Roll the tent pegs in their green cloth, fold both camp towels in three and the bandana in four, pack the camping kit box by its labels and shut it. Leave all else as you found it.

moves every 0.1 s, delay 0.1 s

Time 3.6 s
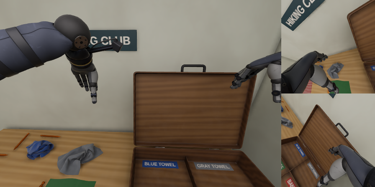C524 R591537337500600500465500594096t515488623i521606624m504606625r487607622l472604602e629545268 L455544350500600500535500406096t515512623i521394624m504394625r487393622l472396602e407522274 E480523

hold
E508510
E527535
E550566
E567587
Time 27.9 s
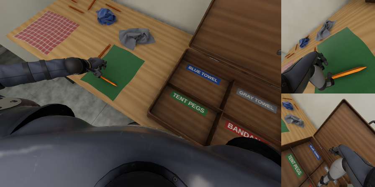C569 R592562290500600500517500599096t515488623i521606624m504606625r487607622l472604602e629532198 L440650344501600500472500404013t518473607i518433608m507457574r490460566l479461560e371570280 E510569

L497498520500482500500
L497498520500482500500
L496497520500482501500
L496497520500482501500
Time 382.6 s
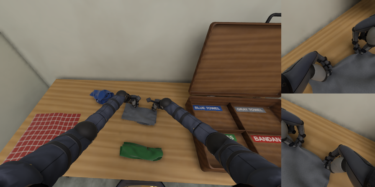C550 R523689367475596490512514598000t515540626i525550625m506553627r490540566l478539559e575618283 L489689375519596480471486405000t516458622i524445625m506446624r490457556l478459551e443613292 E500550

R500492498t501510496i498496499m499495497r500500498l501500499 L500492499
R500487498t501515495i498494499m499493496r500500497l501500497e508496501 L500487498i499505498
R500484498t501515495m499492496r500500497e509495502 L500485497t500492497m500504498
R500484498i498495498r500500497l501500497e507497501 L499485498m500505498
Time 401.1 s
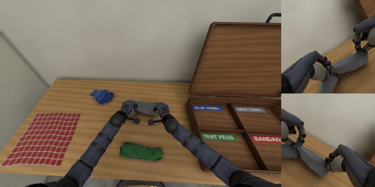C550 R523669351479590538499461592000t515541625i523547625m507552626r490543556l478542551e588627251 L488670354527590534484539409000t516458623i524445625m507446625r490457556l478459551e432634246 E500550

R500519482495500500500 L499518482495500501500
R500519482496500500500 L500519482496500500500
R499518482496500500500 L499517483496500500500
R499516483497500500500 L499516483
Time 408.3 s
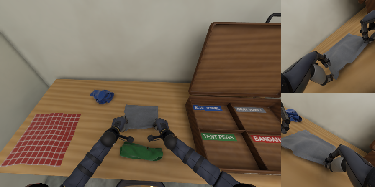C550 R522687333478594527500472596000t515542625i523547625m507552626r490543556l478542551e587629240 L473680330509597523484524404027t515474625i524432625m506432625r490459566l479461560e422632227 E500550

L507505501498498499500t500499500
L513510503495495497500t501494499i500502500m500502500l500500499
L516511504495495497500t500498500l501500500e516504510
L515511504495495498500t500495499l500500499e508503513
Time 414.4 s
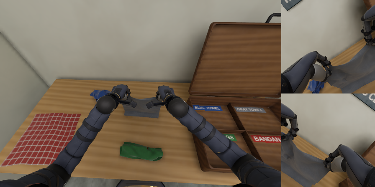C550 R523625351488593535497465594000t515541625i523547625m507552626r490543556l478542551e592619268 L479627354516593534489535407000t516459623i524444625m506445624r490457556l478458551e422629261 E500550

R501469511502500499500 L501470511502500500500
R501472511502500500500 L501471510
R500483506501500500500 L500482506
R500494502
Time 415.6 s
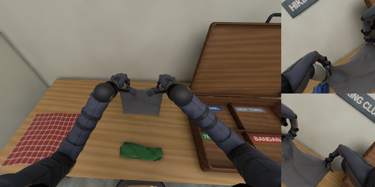C550 R523614355488592537497463593000t515541625i523547625m507552626r490543556l478542551e590616275 L479616358516592535489537408000t516459623i524444625m506445624r490457556l478458551e424626269 E500550

hold
hold
hold
hold
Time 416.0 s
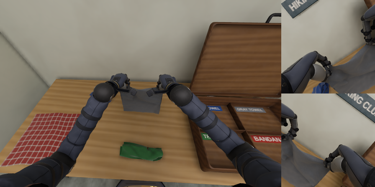C550 R523614355488592537497463593000t515541625i523547625m507552626r490543556l478542551e590616275 L479616358516592535489537408000t516459623i524444625m506445624r490457556l478458551e424626269 E500550

hold
hold
hold
hold
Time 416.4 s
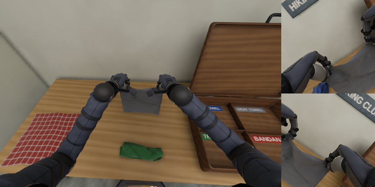C550 R523614355488592537497463593000t515541625i523547625m507552626r490543556l478542551e590616275 L479616358515592535489537408000t516459623i524444625m506445624r490457556l478458551e424626269 E500550

hold
hold
hold
hold
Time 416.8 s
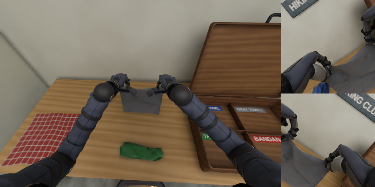C550 R523614355488592537497463593000t515541625i523547625m507552626r490543556l478542551e590616275 L479616358515592535489537408000t516459623i524444625m506445624r490457556l478458551e424626269 E500550

hold
hold
hold
hold
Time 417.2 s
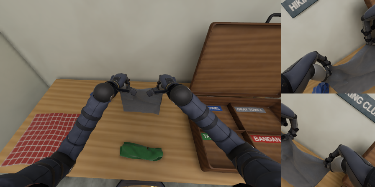C550 R523614355488592537497463593000t515541625i523547625m507552626r490543556l478542551e590616275 L479616358515592535489537408000t516459623i524444625m506445624r490457556l478458551e424626269 E500550

hold
hold
hold
hold
hold
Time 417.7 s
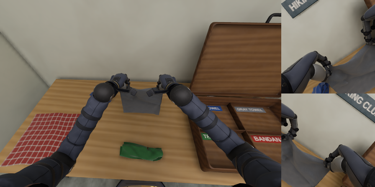C550 R523614355488592537497463593000t515541625i523547625m507552626r490543556l478542551e590616275 L479616358516592535489537408000t516459623i524444625m506445624r490457556l478458551e424626269 E500550

hold
hold
R499502488 L500502488
R499505476 L499505476
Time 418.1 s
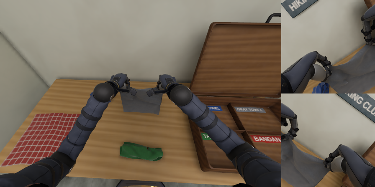C550 R523614354488592537497463593000t515541625i523547625m507552626r490543556l478542551e590617274 L479616358516592535490537408000t516459623i524444625m506445624r490457556l478458551e424626268 E500550

R499505470 L499505470
R499504469 L499504470
R498505471 L498505471
R498508475e506504484 L498508474500500500500
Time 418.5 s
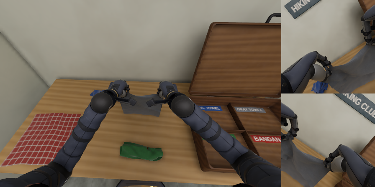C550 R523616342488592537497462593000t515541625i523547625m507552626r490543556l478542551e592620266 L478618346516592536489537408000t516459623i524444625m506445624r490457556l478458551e421629258 E500550

R499514485 L499514485
R500519494 L500520495
R500523499 L501523500
R500523502 L500523502
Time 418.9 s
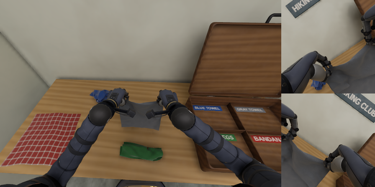C550 R522623336488592537497463593000t515541625i523547625m507552626r490543556l478542551e594621260 L478625340516592535489537408000t516459623i524444625m506445624r490457556l478458551e419631249 E500550

R501523507 L500522506
R501523512 L500522512
R501523515 L501523515e499500503
R501522516 L501522516
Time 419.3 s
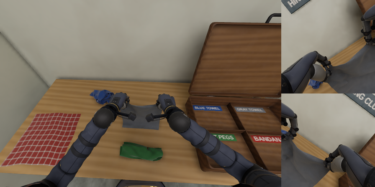C550 R522633340488592537497463593000t515541625i523547625m507552626r490543556l478542551e594622257 L478635343516592535489537408000t516459623i524444625m506445624r490457556l478458551e419631248 E500550

R501522515e499500502 L500522516
R500522515e498500503 L501522515
R501521518501500500500 L501521518
R501519522 L501520522501500500500
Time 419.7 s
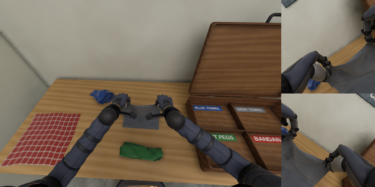C550 R523643347488592537497463593000t515541625i523547625m507552626r490543556l478542551e593622258 L479645350516592535489537408000t516459623i524444625m506445624r490457556l478458551e420631250 E500550

R501519524501500500500 L501519524502500500500
R501520525502500500500 L501519524
R501520524 L501520524501500499500
R502519523 L501519523502500499500
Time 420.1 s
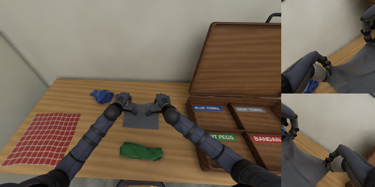C550 R523652357488592538497461592000t515541625i523547625m507552626r490543556l478542551e589623262 L479653361516592537489539408000t516459623i524444625m506445624r490457556l478458551e424630256 E500550

R502518523502500500500 L501519523
R501519524e490500512 L501519524
R501520526e488499515 L501520526501500500500
R502521528501500500500e485499515 L501521529502500500500
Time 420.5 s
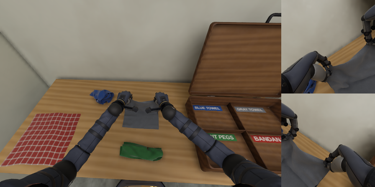C550 R523660368488591540497460591000t515541625i523547625m507552626r490543556l478542551e584623268 L480662372516591538490540409000t516459623i524444625m506445624r490457556l478458551e428629263 E500550

R502521529502500500500e482499515 L501520530
R501520530502500500500e480498517 L501520529502500500500
R501520530502500500500e478498518 L501520530
R502519529502500500500e475497518 L500520530502499500500
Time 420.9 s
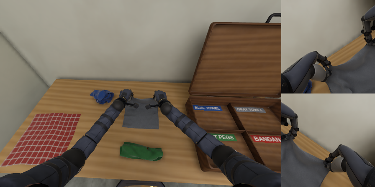C550 R524670381488590542496458591000t515541625i523547625m507552626r490543556l478542551e575622275 L480672385516590540489542410000t516459623i524444625m506445624r490457556l478458551e436625274 E500550

R502518527502501500500e474496516 L500518528503499500500
R501516523503501500500 L501517523503500500500
R501513517 L501512516
R501508511502500499500 L500508511
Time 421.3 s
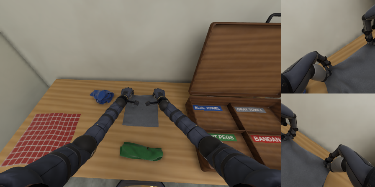C550 R524678393488589545497455589000t515541625i523547625m507552626r490543556l478542551e564621281 L480679396517589543490545411000t516459623i524444625m506445624r490457556l478458551e446619284 E500550

R501506509 L499507509501499500500
R501506509501500500500 L496506511502499501500
R500506508 L501506508501500501500
R499504504 L505504503500501500500
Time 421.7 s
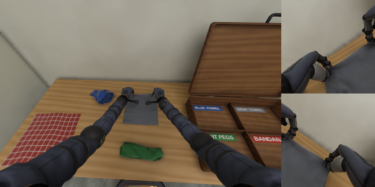C550 R525681397489588546497453588000t515541625i523547625m507552626r490543556l478542551e557619285 L479682401516588545490547412000t516459623i524444625m506445624r490457556l478458551e454611293 E500550

hold
hold
L500499499
R501500500
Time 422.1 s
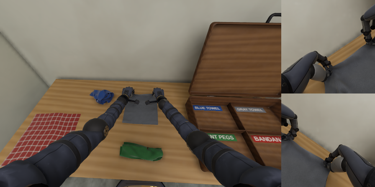C550 R525681398489588546497453588000t515541625i523547625m507552626r490543556l478542551e556619285 L481683402516588545489547412000t516459623i524444625m506445624r490457556l478458551e455610294 E500550

hold
hold
L500500500
hold
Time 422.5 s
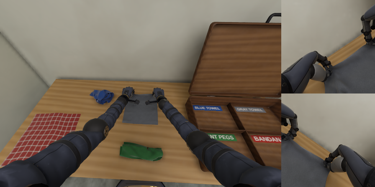C550 R525681398489588546497453588000t515541625i523547625m507552626r490543556l478542551e556619285 L481683401516588545489547412000t516459623i524444625m506445624r490457556l478458551e455609294 E500550

hold
L500500500
hold
Rt501511496i500499500m499496497r500499501l500500501 Lt500496499i499502499m500501499r500500501l500501501
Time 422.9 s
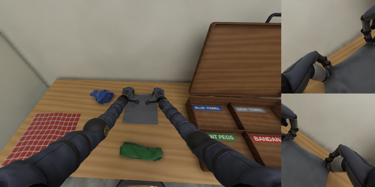C550 R525681398489588546497453588000t515541625i523547625m507552626r490543556l478542551e556619285 L481683401516588545489547412000t516459623i524444625m506445624r490457556l478458551e455609294 E500550

Rt501495499i502513502m500510499r500498504 Lt499510501i500491501m500490501r500500503
Rt500479500i502526502m500521500r500498507l501498504 Lt499523502i500481501m500479501r500501505l501503505
Rt501478500i502530501m500524500r500498508l501498507 Lt499526502i500480501m500479501r500502505l501502505
Rt500478500i500520499m500518500 Li500486499m500486500
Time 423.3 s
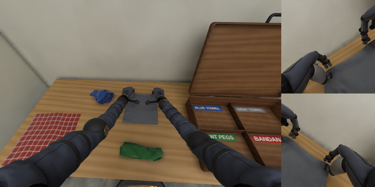C550 R525681398489588546497453588030t515526625i525570627m506571626r490541563l479540555e556619285 L481683401516588545489547412036t515478625i524427626m506426625r490458561l478461555e455609294 E500550

Ri499510498 Lr500500502
Rr500500501l500500502 Li500497500r500500502l500500502
Rt500498500r500500501 Lr500500502
Lr500500502
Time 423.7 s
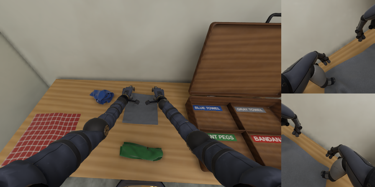C550 R525681398489588546497453588051t515514625i524579626m506580626r490540566l478539559e556619285 L481683401516588545489547412050t515486625i524420626m506421625r490459564l478461558e455609294 E500550

Lr500500502l501500502
hold
Lr500501501
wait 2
R500494500 L496495501
R500489499 L497488500
R500487497 L500485498e478517485
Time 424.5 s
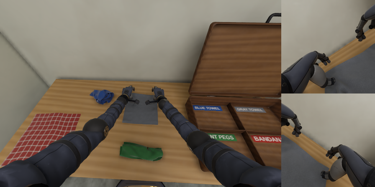C550 R525680398489588546497453588051t515514625i524579626m506580626r490540566l478539559e559619285 L480682402516588545489547412050t515486625i524420626m506421625r490460566l479461560e452613291 E500550

R500485496 L503484496e473511491
R499481497 L502482495e468506495
R499479497 L502480495e469502497
R500477496 L501479495e474500498
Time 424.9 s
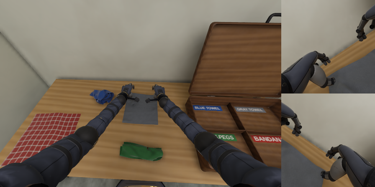C550 R525672396489588546497453588051t515514625i524579626m506580626r490540566l478539559e567619284 L480674400516588545490547412050t515486625i524420626m506421625r490460566l479461560e439616288 E500550

R500482496 L501483496e481499499
R500491498 L501491498
L500497500
hold
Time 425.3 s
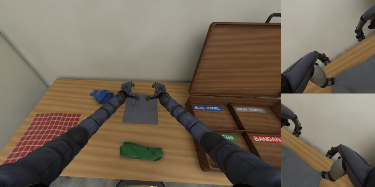C550 R525666395489588546497453588051t515514625i524579626m506580626r490540566l478539559e570618283 L481668399516588545490547412050t515486625i524420626m506421625r490460566l479461560e434616288 E500550

hold
hold
hold
hold
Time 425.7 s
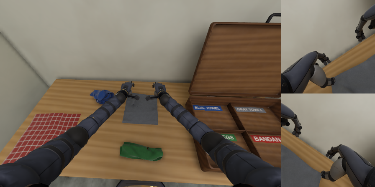C550 R525666395489588546497453588051t515514625i524579626m506580626r490540566l478539559e570618283 L481668399516588545489547412050t515486625i524420626m506421625r490460566l479461560e434616288 E500550

L499499500
hold
hold
hold
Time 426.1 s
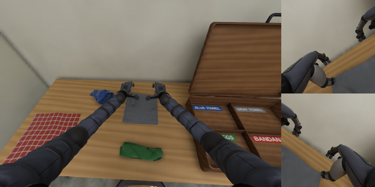C550 R525666395489588546497453588051t515514625i524579626m506580626r490540566l478539559e570618283 L481668399516588545489547412050t515486625i524420626m506421625r490460566l479461560e434616288 E500550

R498503483497499499500t500506500i500495500m500495500 L497502483497500502500t500495500i500505500m500505500
R497507466494498497500 L493505467494501504500
R497508458493498496500t500506500i500495500m500494500e522505482 L491507459493502504500t500495500i500506500m500505500
R496507458492498496500t500502500i500498500m500498500e520503484 L492506459493502504500t500499500i500502500m500501500
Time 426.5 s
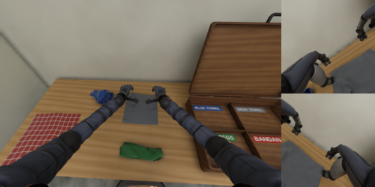C550 R524669383491591540493460591040t515519625i524575626m506575626r490540566l478539559e577620278 L478670387513591539486540409041t515481625i524426626m506426625r490460566l479461560e424619282 E500550

R496508460492498497500t500507499i500496500m500496499r500500499l501500499e517503485 L492507461492502505500t500494499i500504499m500502499r500500499l500500499
R497509461492498497500t500502499i500498499m500498499r500501500l501500500 L493507462492503505500t500497500i500502500m500502501r500500501l500500499
R497509461492498496500t500507498i500496499m500496499r500500499l500500499 L492507462492502505500t500496499i500503499m500502500r500501500
R497508463492498497500t500498500i500501500m500500501r500500501l500500501 L492506464493502504500t500501500i500499500r500500501l500500501
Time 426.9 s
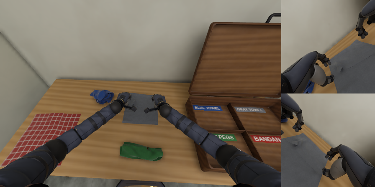C550 R523673365495596528489471595032t515524624i524571625m506571625r490540566l479539559e583622270 L474673369507596528481528406034t515477624i524429625m506428625r490460566l479461559e413620274 E500550

R498504477495499498500i500501501m500501501 L495503477495501502500t500501500i500499500e486497494
R499502492
hold
hold
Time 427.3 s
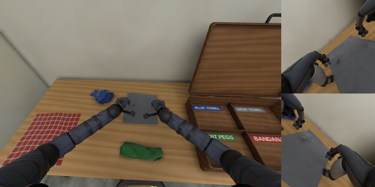C550 R522674359497597524488476596035t515522624i524572626m506572626r490540567l479539560e585622268 L473674364505597523480524405035t515478624i524428625m506428625r490460567l479461560e410619272 E500550

hold
hold
R500498499
hold
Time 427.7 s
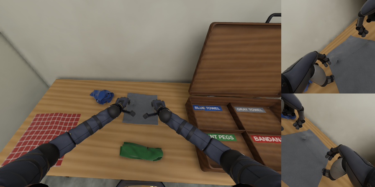C550 R522674359497597524488476596035t515522624i524572626m506572626r490540567l479539560e585622268 L473674364505597523480524405035t515478624i524428625m506428625r490460567l479461560e410619273 E500550

hold
hold
R500500500
hold
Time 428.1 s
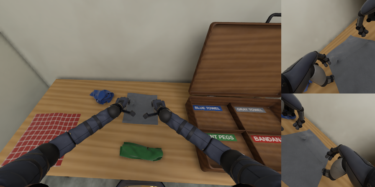C550 R522674359497597524488476596035t515522624i524572626m506572626r490540567l479539560e585622268 L473674364505597523480524405035t515478624i524428625m506428625r490460567l479461560e410619272 E500550

R499505496 L500506496
R499516489 L500516489
R499524484 L499523484
R499525482 L499525482
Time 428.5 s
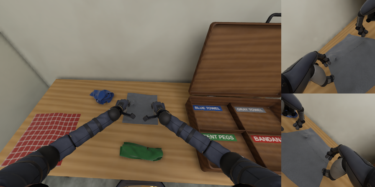C550 R522680355497597524488476596035t515522624i524572626m506572626r490540567l479539560e584624264 L473680360505597523480524405035t515478624i524428625m506428625r490460567l479461560e410621268 E500550

R499523486e497505490 L500523486
R500520493 L500520494
R500514494 L499514493
R499506485 L499507483
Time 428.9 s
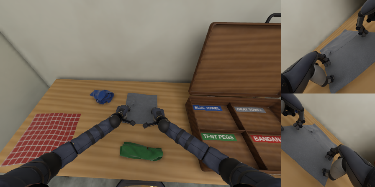C550 R522688351497597524488476596034t515523624i524572626m506572626r490540567l479539560e583626261 L473688355505597523480524405034t515477624i524428625m506428625r490460567l479461560e413624264 E500550

R499501476 L499502474
R499501472 L498501471
R499501473t500497501 L498501472t500504501e490501481
R499501474t500496501 L498501473t500505501e490501481
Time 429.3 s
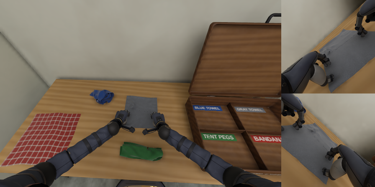C550 R521688340497597524488475596033t515524624i524572626m506572626r490540567l479539560e585628253 L473688344505597524480524405032t515476624i524428625m506428625r490460567l479461560e409625256 E500550

R499501474 L498502473e491501480
R499502474t500496501 L499502472
R499502479 L499502478t501505500
R500501489t500495501 L499502489
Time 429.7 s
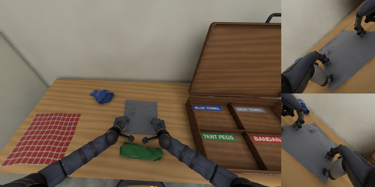C550 R521688330497597524488475596034t515524624i524572626m506572626r490540567l479539560e587628246 L472688334505597524480524405033t515477624i524428625m506428625r490460567l479461560e406626248 E500550

Lt501505501
R501502501 Lt500505501
Lt500505501
R501492505t500502500i500498500m500499500r500500499 L500492504t500501500
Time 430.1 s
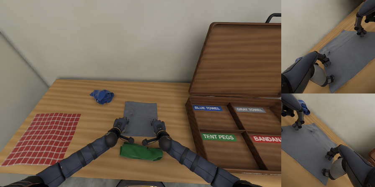C550 R521688329497597524488476596035t515522625i524572626m506572626r490540567l479539560e587628245 L472688333505597523480524405035t515478624i524428625m506428625r490460567l479461560e405626247 E500550

R502474514t500507499i500496499m500497499r500500498l500500499e509494516 L500473514t500496500i500502500m500502500r500500499l500500499
R502467526498500500500t500505500i500496500m500496500r500500499l500499500 L501467527498500500500t500496500i500503500
R503480535494502501500t500504499m500498499l500500499 L502480537494500501500t500498500i500502500
R504491541491503501500t501507498i500496499m500496499r500500498l500500498 L504491542491500501500t500496499i500502500m500502500
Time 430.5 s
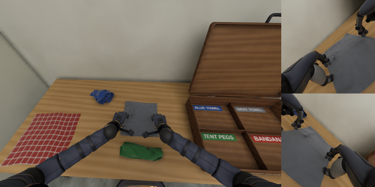C550 R522678339497598520489479597027t515527624i524568626m506568625r490540565l479539559e589626255 L472678343505598520480520404030t515476624i524431625m506430625r490460566l478461559e405623258 E500550

R505493542490503501500t500499500i500499500m500499500r500500501l501500500 L504494543490499500500t500498500i500502500m500502500l501500501
R505493541490504501500t500498501l500500501 L504493543490499500500t500497500m500501500l501500500e515485545
R504493540490504502500 L503493542490500500500t500500501m500501500
R504493540490503502500 L503493542490500500500t500497500i500502500m500502500
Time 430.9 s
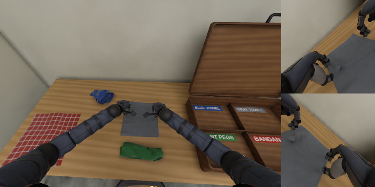C550 R524676357495600505495495600025t515527624i524567626m506567625r490540566l479539560e583622271 L474676361504600504481505402026t516473624i524432625m506432625r490460566l479461559e412617277 E500550

R504493540491503501500 L504494542490499500500t499500500i500501500m500501500
R504495531493503501500 L503494533493499500500
R502497514 L502496515i500499500
L500499502t500501500
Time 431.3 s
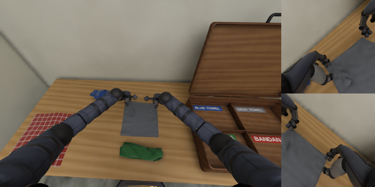C550 R525674368494600494498506600026t515527625i524567626m506567625r490540566l478539560e577617282 L475674374504600493481494402025t515473624i524433625m506433625r490460566l479461559e420611288 E500550

R500498498
hold
hold
hold
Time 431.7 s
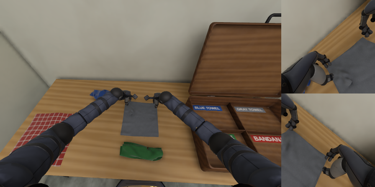C550 R525673369494600495498505600026t515527625i524567626m506567625r490540566l478539560e577617283 L475674374504600494481495402026t515474624i524433625m506433625r490460566l479461559e421611290 E500550

R500502501 L500501501
hold
R500500500
hold
